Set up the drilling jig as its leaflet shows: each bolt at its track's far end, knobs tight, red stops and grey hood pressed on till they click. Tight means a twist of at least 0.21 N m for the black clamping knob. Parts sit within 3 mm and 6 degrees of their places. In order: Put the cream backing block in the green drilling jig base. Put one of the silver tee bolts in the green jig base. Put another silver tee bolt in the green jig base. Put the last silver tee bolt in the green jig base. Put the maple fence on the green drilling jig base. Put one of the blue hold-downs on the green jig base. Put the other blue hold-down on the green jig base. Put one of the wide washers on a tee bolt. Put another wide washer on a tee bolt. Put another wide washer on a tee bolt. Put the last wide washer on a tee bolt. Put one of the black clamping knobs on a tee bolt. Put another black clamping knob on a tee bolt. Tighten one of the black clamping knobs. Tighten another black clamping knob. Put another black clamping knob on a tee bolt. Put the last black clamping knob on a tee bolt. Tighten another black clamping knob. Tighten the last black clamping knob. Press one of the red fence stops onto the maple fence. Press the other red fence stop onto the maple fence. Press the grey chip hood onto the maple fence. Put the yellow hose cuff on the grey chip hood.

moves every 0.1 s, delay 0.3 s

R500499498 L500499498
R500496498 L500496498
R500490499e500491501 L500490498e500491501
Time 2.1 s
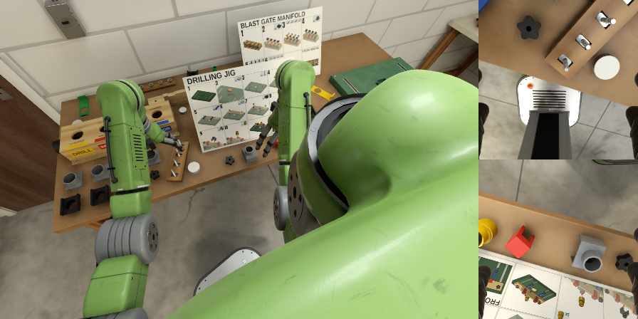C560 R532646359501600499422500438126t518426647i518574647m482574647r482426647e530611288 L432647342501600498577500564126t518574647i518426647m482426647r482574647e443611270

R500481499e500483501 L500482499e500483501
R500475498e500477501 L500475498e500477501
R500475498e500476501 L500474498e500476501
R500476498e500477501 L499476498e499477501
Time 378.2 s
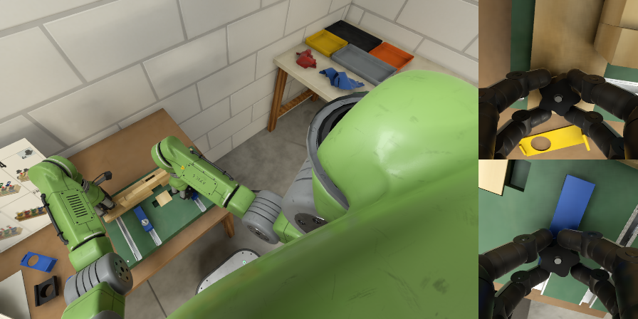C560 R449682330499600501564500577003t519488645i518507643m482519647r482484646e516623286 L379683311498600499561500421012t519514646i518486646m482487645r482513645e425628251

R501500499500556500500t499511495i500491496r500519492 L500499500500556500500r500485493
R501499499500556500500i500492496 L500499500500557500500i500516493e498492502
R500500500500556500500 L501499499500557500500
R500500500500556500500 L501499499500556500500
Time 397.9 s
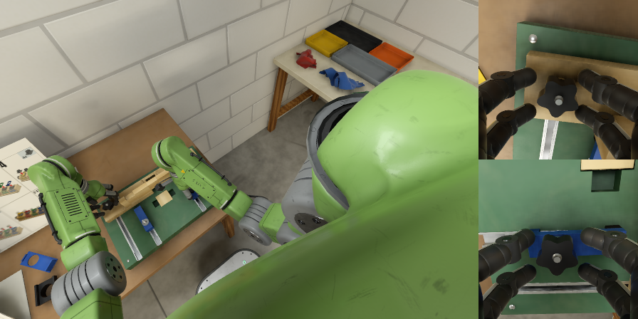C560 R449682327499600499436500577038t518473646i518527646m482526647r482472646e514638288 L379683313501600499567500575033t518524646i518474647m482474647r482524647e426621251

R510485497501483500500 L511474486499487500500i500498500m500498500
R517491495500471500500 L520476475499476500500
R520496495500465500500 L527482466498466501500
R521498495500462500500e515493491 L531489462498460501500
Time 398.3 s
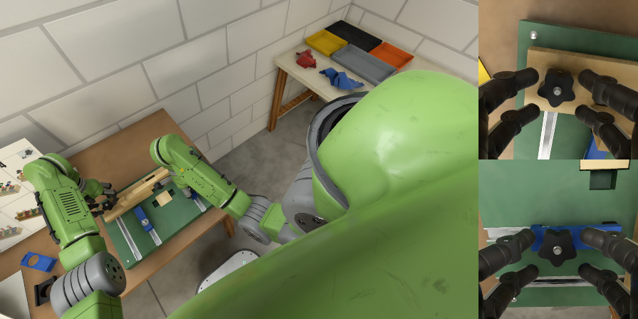C560 R450677327499600499432500573037t518473646i518527646m482526647r482474646e515636287 L380677312501600499564500577035t518525646i518474646m482475647r482525647e428620249

R522499495500461499500 L531494462497458500500
R522499495500461499500 L530496466497458499500
R521500495500462500500 L527498470497458499500
R521501495500462500500 L526500473497458499500
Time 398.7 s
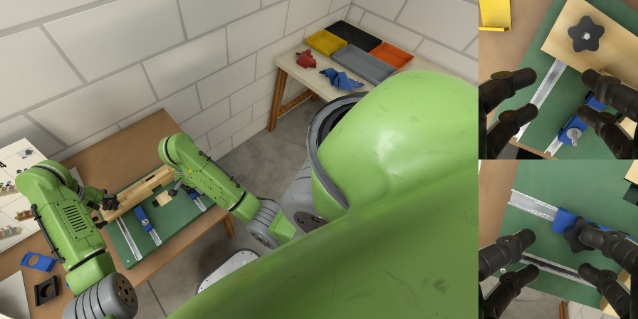C560 R458676325499600499407499537037t518473646i518527646m482526647r482474646e520635284 L388671300500600498526502596037t518527646i518473647m482473647r482526647e435623239

R521500495500463499500 L525500475497458498500e516496478
R520499495500465500500 L525501476498458498500e516492478
R517499496500470500500 L525501477498458498500e516494478
R514499497501477500500 L523500478498460498500e515496479
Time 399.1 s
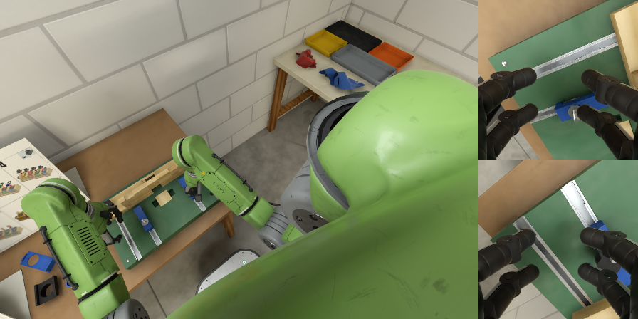C560 R469676323500600499403499474037t518473646i518527646m482526647r482474646e528632279 L401669286503600497459504591037t518527646i518473647m482473647r482526647e445626226

R509499498501485499500 L519500482498466498500e512497482
R505500499500491499500 L515501486499473498500e510497486
R502500499 L510501491499481499500
R501500500500499500500 L507501495499488499500
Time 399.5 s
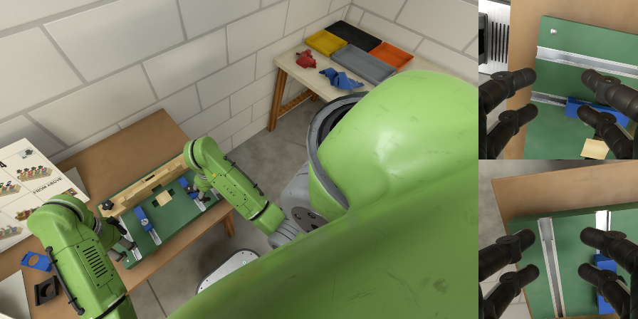C559 R475676323500600499419499441037t518473646i518527646m482526647r482474646e532631276 L409670278507600498419507558037t518527646i518473647m482473647r482526647e450624219

hold
hold
L500500499500500500500
hold
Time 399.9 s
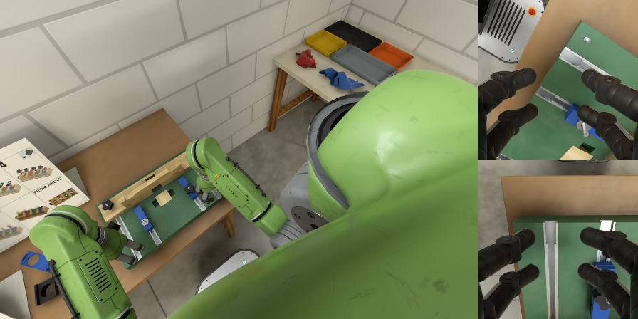C559 R477676323501600499425500434037t518473646i518527646m482526647r482474646e532630275 L414670273509600499405509531037t518527646i518473647m482473647r482526647e454624214

hold
hold
hold
R500501499
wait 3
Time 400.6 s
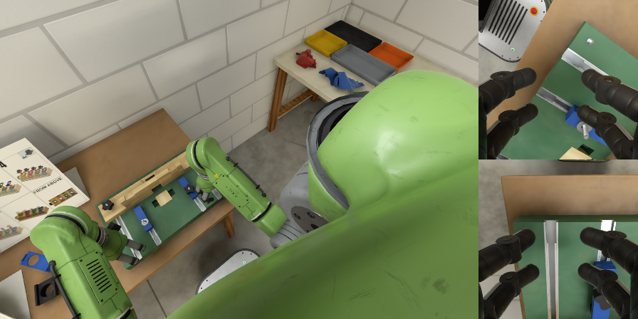C559 R477676323501600499425500434037t518473646i518527646m482526647r482474646e532630275 L414670273509600499405509530037t518527646i518473647m482473647r482526647e454624214

B500502500
B500505500
B500510500
B500516500
B500522500
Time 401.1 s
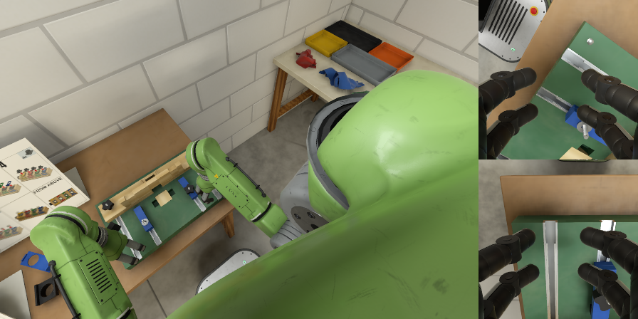C560 R477676323501600499425500434037t518473646i518527646m482526647r482474646e532631275 L414670273509600499405509530037t518527646i518473647m482473647r482526647e453624213

B500526501
B501531501
B501535500
B500540500
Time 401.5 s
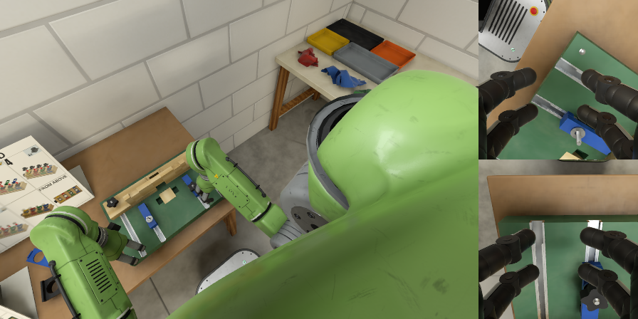C560 R476676322500600499425500434037t518473646i518527646m482526647r482474646e530631274 L414670273509600499405509530037t518527646i518473647m482473647r482526647e452624212

B500544501
L500499498 B500548501
B501551501
B501555501
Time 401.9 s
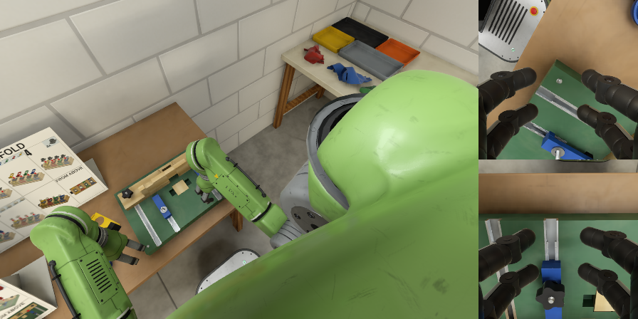C560 R477676322501600499425500434037t518473646i518527646m482526647r482474646e530631273 L414670273509600499405509530037t518527646i518473647m482473647r482526647e451624212

B501558501
B500560500
B500563500
B500565501
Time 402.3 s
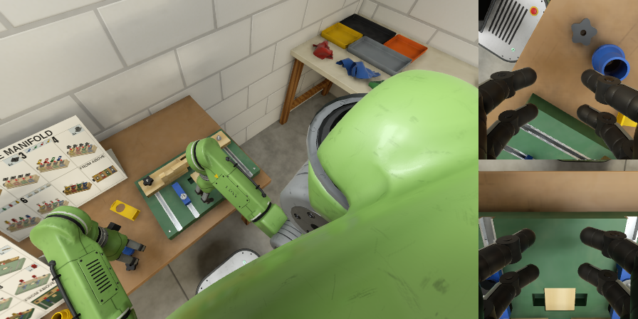C560 R477676323501600499425500434037t518473646i518527646m482526647r482474646e532631275 L414670273509600499405509530037t518527646i518473647m482473647r482526647e453624214

B500567501
B501568501
B501568501
B501569501
